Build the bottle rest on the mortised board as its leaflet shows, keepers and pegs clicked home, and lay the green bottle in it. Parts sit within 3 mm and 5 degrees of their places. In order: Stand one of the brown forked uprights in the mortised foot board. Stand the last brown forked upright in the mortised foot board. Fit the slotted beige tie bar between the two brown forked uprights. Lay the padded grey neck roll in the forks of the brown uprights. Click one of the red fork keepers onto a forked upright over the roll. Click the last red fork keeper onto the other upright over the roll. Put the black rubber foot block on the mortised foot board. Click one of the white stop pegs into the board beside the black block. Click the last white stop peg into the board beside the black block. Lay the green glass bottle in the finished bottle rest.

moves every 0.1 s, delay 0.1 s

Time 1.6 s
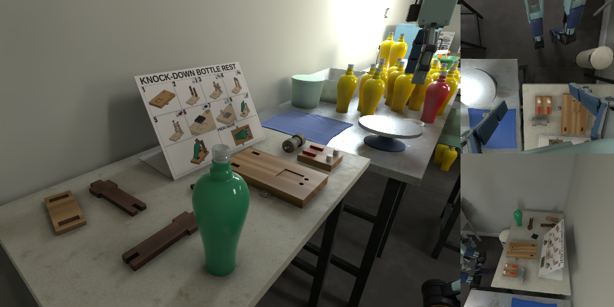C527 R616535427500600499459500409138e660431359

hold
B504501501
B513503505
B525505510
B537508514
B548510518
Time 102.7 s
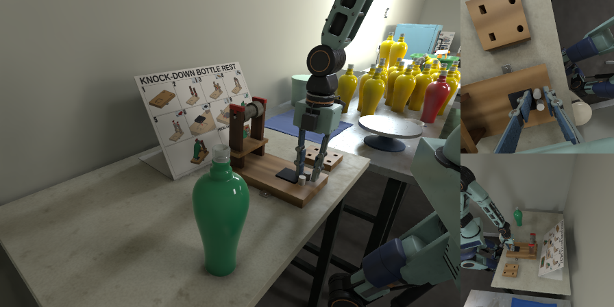C527 R554593409500600499577499436031e579441387

R498488498499500500540
R494476494497499502540
R484470483492498505540
R475471473486497507540e522492495
R468471467483496509540e517495500
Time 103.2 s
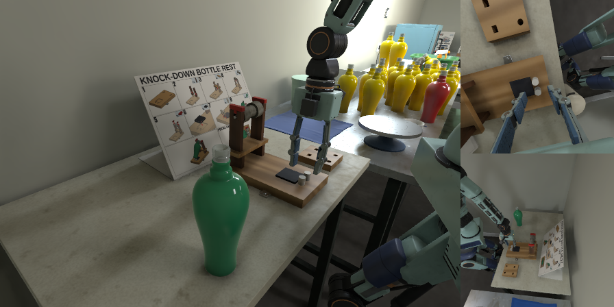C527 R547581402494599487579497438067e588437383

R466472464482496511540e514498504
R466473465482496512540
R466472464481496512529
R466471464481497512500
R466472464481497512500
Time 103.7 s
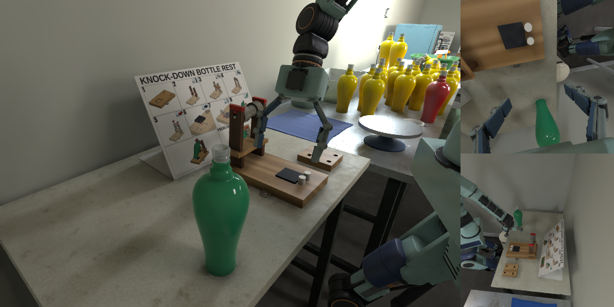C527 R528565383475587456584496445124e593436385

R467473465482497512500
R468473467483497512500
R474478473487498510500
R481484481490499508500
R490491489494499505500
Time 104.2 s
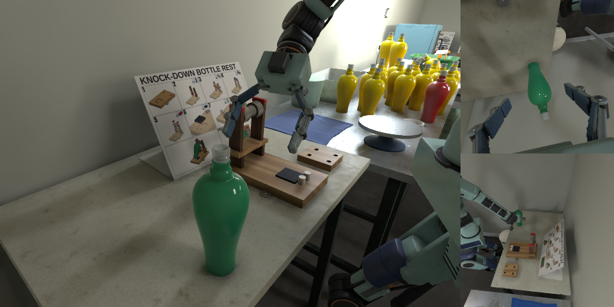C527 R513553368463567436587499450124e593440392

R496497495
R498499499498500501500
R499500500
hold
hold
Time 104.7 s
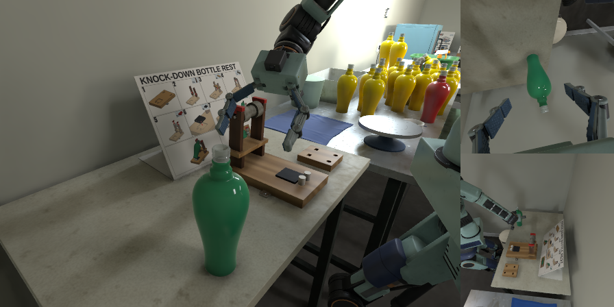C527 R511552367462564433587500450124e593441394

hold
hold
R496510491
R491519481
R488525476
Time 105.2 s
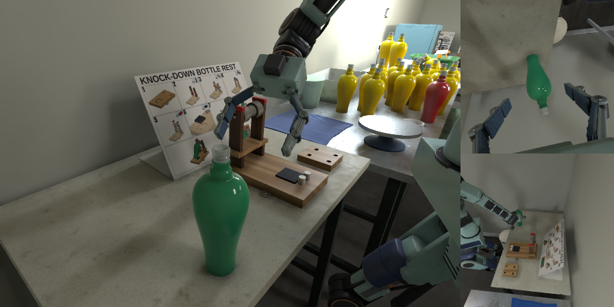C527 R509556363462564433587500451124e590443396

R488526475
R488525475499501500500
R488523476
R488521477
R489520478501500501500
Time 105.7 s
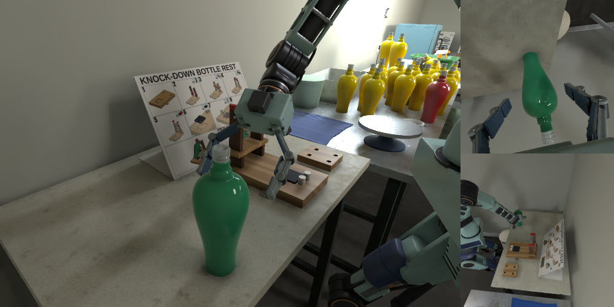C527 R502570350462563432587499450124e579453406

R489519479
R490516482
R494510489
hold
hold
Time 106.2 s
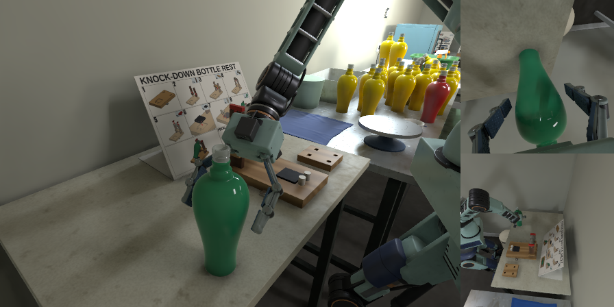C527 R498577342462563433587500450124e573461411

hold
hold
R500500500500500500460
R500500500500500500460
R500500500500500500460
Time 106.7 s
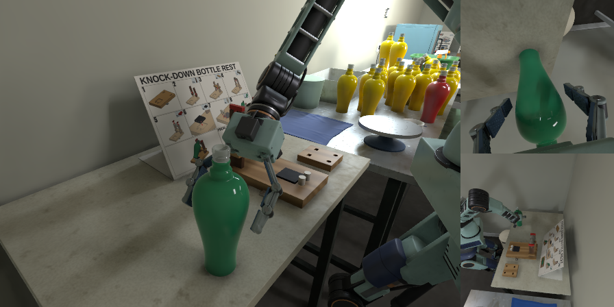C527 R498576343462564433587500450112e573461411

R500500500500500500468
hold
hold
hold
hold
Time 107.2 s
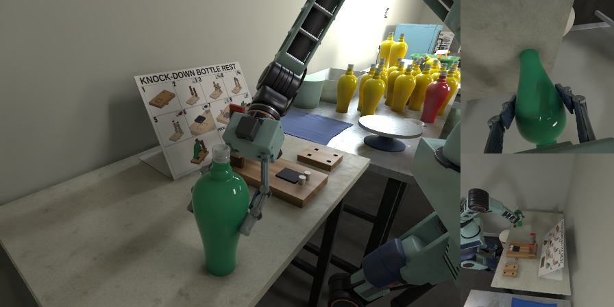C527 R498576342462564433587500450088e573461411

hold
R500500500500500500490
hold
hold
hold
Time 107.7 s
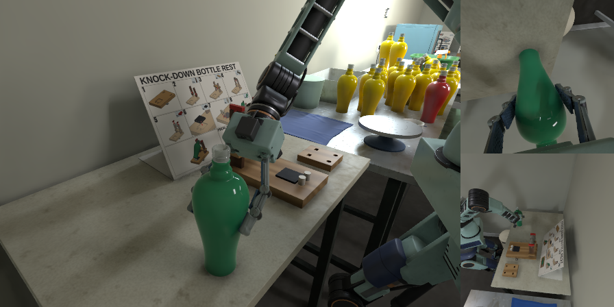C527 R498576342462563433587500450088e573461411

hold
R501486501500501499500
R502473505500502497500
R507469516501506491500
R512471529502512484500
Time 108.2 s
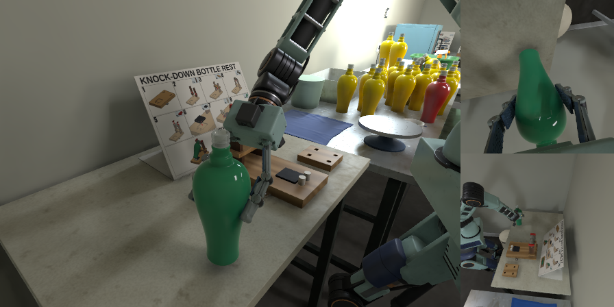C527 R499568346463567435584494446088e577450401

R515476536502516481500
R515482538503518480500
R515485540504519480500
R515485539504519481500
R516485540504520482500
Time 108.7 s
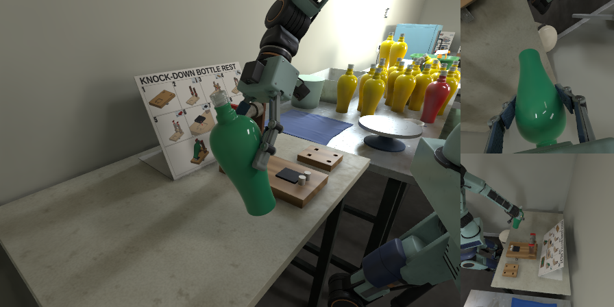C527 R509558366472582450554470421088e585436380

R515485540505521483500
R515485540506521484500
R516486541507522484500
R516489541507523485500
R515490541507524486500
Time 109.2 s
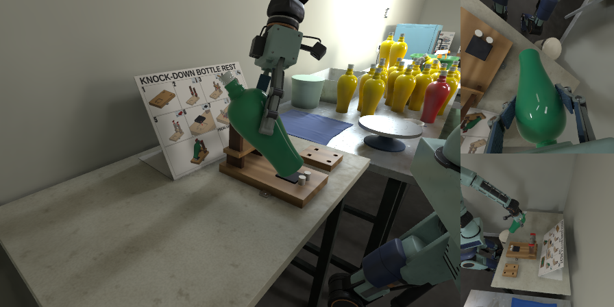C527 R518551388482593468507469405088e590433371

R516494541508524487500
R516499541509524489500
R515506540509524490500
R516513540509524490500
R515523540510524491500
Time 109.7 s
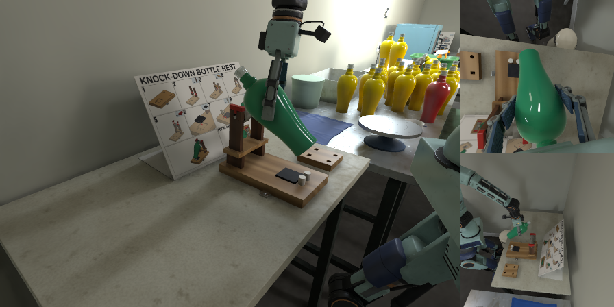C527 R528553409494599488459486410088e589433372

R514530538510523493500
R510529527507516495500
R506524515505508497500
R503515506503504499500
R502506502
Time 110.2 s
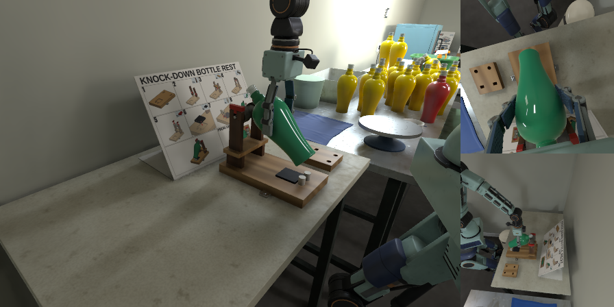C527 R533567421501600500436500423088e581437378

hold
hold
hold
hold
hold
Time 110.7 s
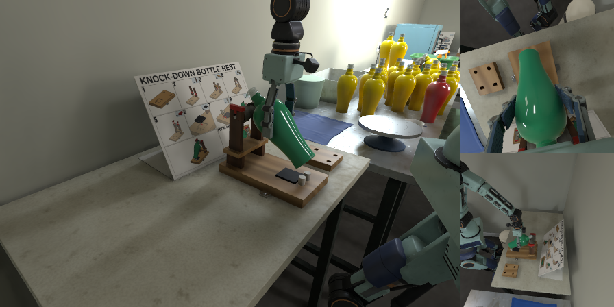C527 R533567421501600500436500423088e581437378

R499504500
R499510500
R500511499
R500509499
R501505499
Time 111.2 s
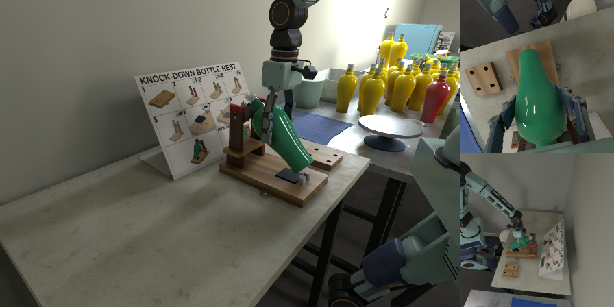C527 R533572421501600500436500423088e579439380

R502504499
R502503499
R501502499
R501501499
hold
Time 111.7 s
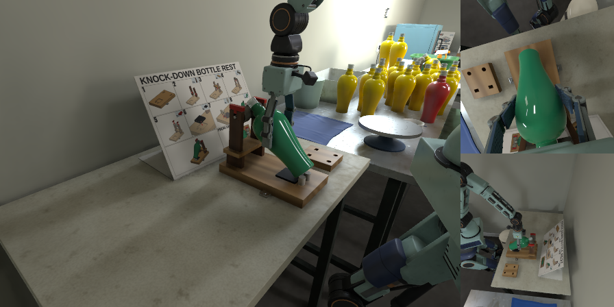C527 R533574421501600500436500423088e578439381

hold
R500500499500500500518
R500500500
hold
hold
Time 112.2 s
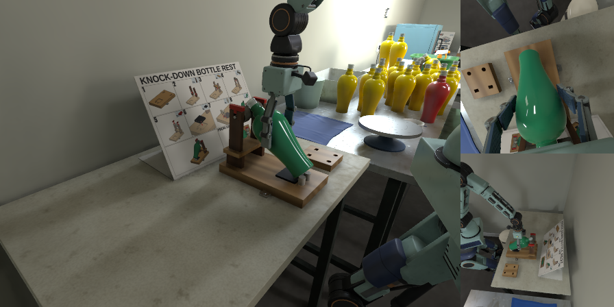C527 R533574421501600500436500423106e578439381

hold
hold
hold
hold
hold
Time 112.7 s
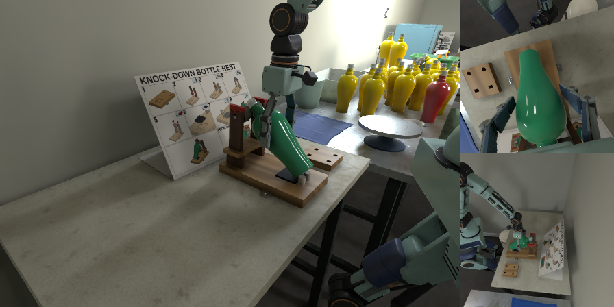C527 R533574421501600500436500423106e578439381

hold
hold
R500485500500500500518
R500470500
R500462499
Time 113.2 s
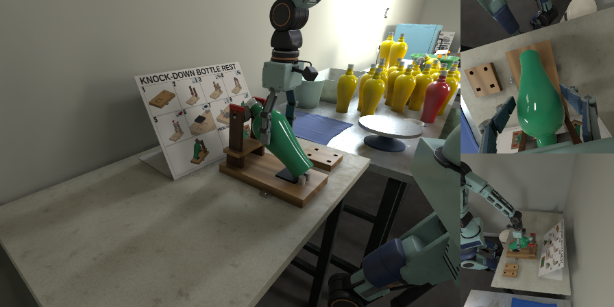C527 R533567421500600500436500423116e581437378

R500459500500500500500
R500457500
R500455500
R499454500
R500454500
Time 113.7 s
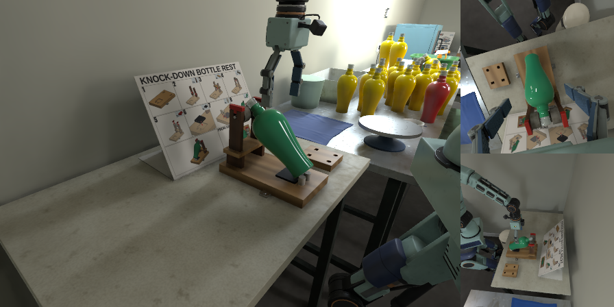C527 R533543421500600500436500423124e591432368

R500460500
R500470500
R499483500
R500493500
hold
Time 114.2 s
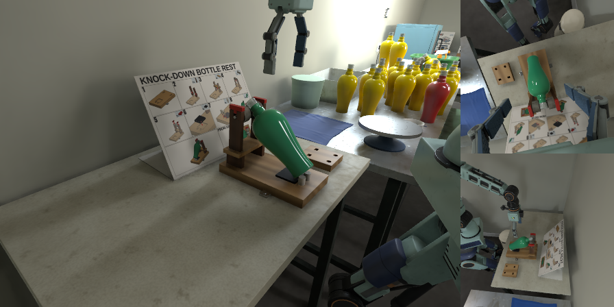C527 R533529421500600500436500423124e595430364

hold
hold
hold
hold
hold
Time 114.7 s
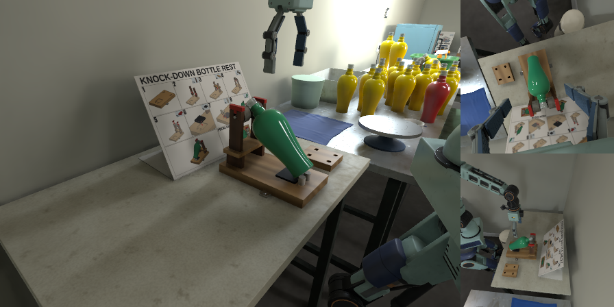C527 R533529421500600500436500423124e595430365

hold
hold
hold
hold
hold
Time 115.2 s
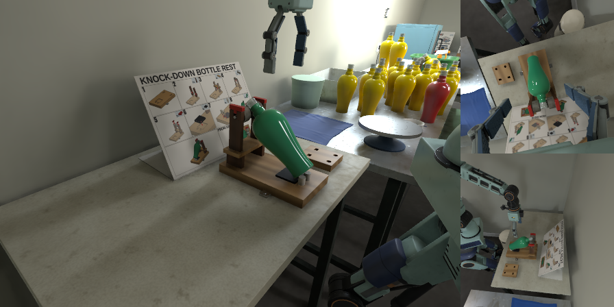C527 R533529421500600500436500423124e595430365

hold
hold
hold
hold
hold
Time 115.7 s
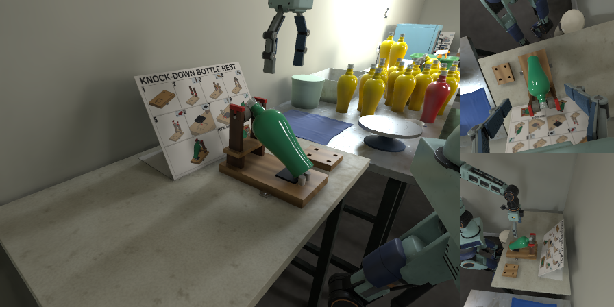C527 R533529421500600500436500423124e595430365

hold
hold
hold
hold
hold
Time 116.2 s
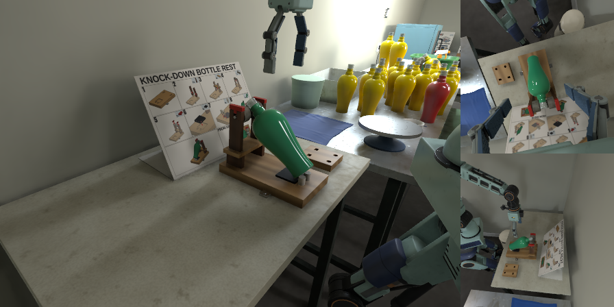C527 R533529421500600500436500423124e595430365

done
